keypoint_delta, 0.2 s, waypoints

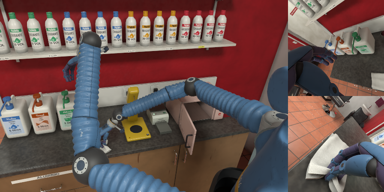R -235 942 994, -5 100 -2, -94 -5 -34, 4, tips 15 32 144, 23 52 142, 6 51 142, -10 47 137. L -291 444 900, 0 100 0, 87 0 -49, 116, tips 15 27 139, 23 -111 142, 6 -111 142, -10 -112 137. Camera 1821, 1 50 87, 100 -3 0

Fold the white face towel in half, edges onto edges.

R492492497497501498505501501t501511500i499495498m499496498r500500501 L500500500
